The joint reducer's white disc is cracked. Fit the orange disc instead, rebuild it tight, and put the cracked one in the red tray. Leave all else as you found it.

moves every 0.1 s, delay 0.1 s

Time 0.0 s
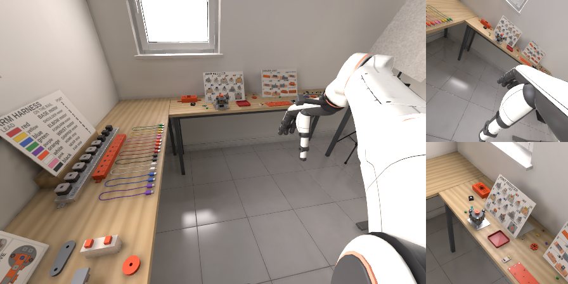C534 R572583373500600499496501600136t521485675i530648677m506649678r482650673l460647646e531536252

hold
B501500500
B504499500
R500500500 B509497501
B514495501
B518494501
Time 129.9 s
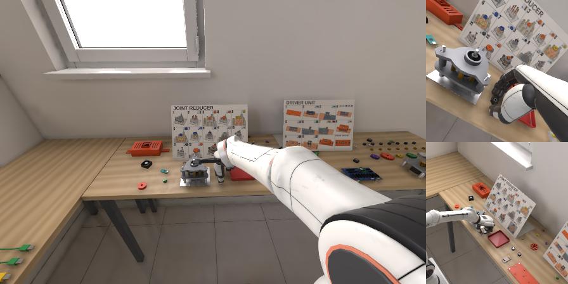C534 R508641385500600500497500600036t521541676i534596678m509598678r486559584l469557576e536535261

R501498500t500493500m500496500l500500504
R501494500m500496500r500500506l500500502
R501488500t500501500r500500503l500500502
R501484499t500505500r500500503l501499503
R501486499t500506500l501500502
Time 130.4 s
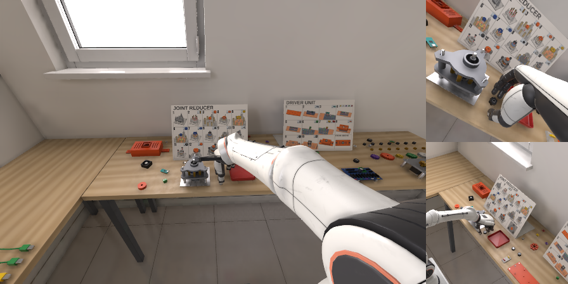C534 R509638385500600500497500600040t521534676i534594678m509594678r486557592l469556583e536535260

R500492500l501499501
hold
hold
hold
R501486500t500493500i500506500m500507500
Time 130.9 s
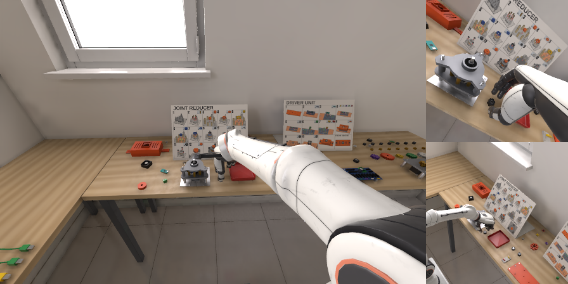C534 R508635385500600500497500600034t521539676i534594678m509594678r486557594l470555584e536535258

R501470500t500488500i500512500m500512500
R500458499t500483500i500516500m500517500
R498454499t500483500i500517500m500517500
R488457502t500482500i500517500m500517500
R475466504t500482500i500518500m500517500
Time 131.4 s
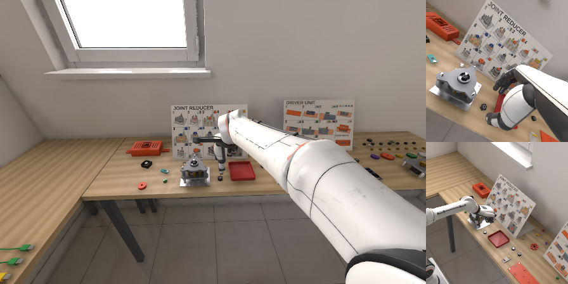C534 R508616385500600501498499600074t521519676i534614678m509615678r486557594l470555584e537536254

R461481506t500482500i500518500m500517500
R454495507m500513500
R454501507m500507500
R461501506
R471501504
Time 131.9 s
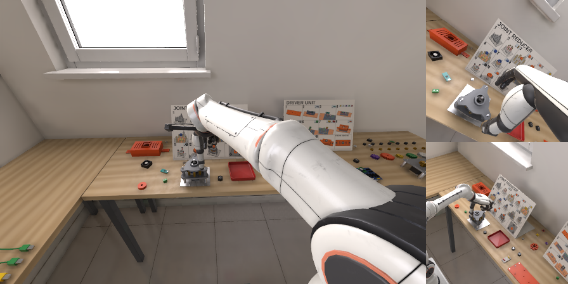C534 R486610389501600500498500600115t521498676i534635678m509635678r486557594l470555584e535535262

R480502502
R491501501
R498500500
hold
hold
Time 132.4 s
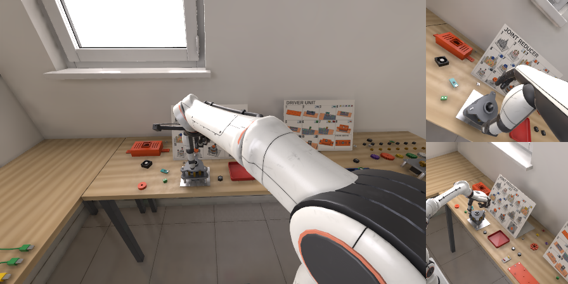C534 R478610391501600500498500600115t521498676i534635678m509635678r486557594l470555584e532536267

hold
hold
hold
R501509499
R502519499
R502521499
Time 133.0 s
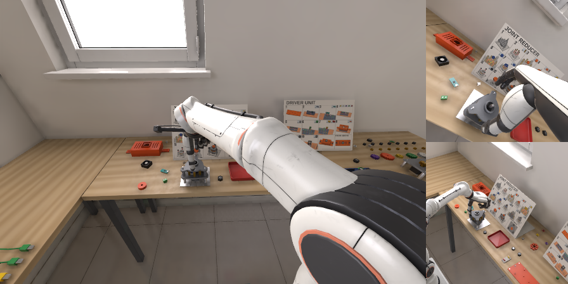C534 R478613390500600500498500600115t521498676i534635678m509635678r486557594l470555584e532536267

R502517500
R501513499
R501509499
R501504499
hold
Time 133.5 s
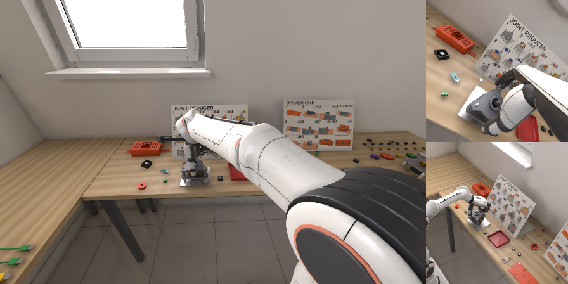C534 R479621390500600500498500600115t521498676i534635678m509635678r486557594l470555584e531536268

hold
Rt501504500i500497500m500497500
Rt501506500i500495500m500495500
Rt500506500i500495500
Rt500506500i500495500m500495500
Rt500506500i500495500m500495500
Rt500506500i500499500m500495500
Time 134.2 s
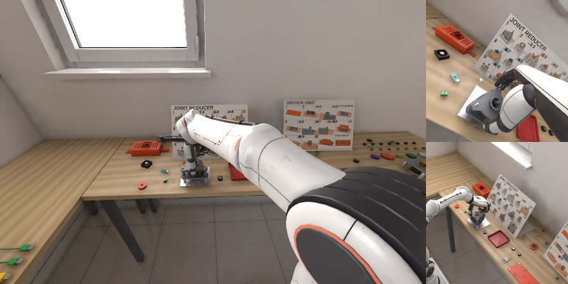C534 R479621390500600500498500600104t521505676i534630678m509630678r486557594l470555584e531536268

Rt500504501i499498501m500499500
Rt500511501i499494501m500496500r500500497l500501498
Rt501518500i499490500m500492499r500500496l501500496
Rt501520499i499489500m500490499r500500496l501501496
Rr500500496l501501496
Rr500500496l501501496
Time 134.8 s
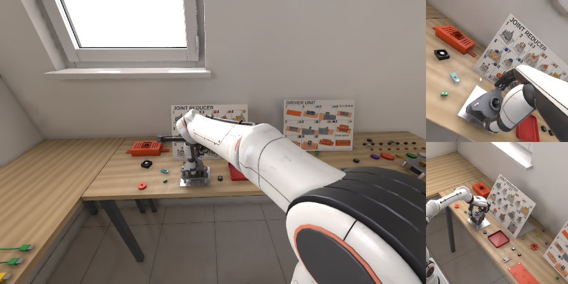C534 R479621390500600500498500600099t522508677i534628678m508628678r486557589l470556580e531536268

Rr499500496
Rt500519500r499501496l500501497
Rr500501496l500501497
hold
R501498500r500501497l500501497
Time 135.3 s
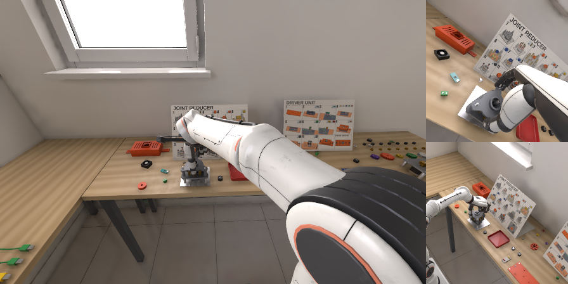C534 R479621390500600500498500600099t521508677i534628678m508628678r486558583l470558575e531536268

R501497500
R501495499r499502498
R501493499
R501491499
R501490499r500502499
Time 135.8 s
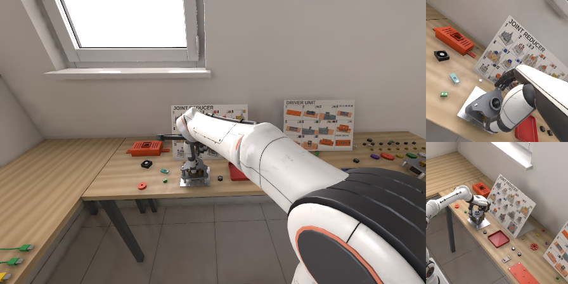C534 R479619390500600500497500600099t521508677i534628678m508628678r486560580l469559573e532536268

R501489499
R500487500
R500484500
R501483499
R501486499
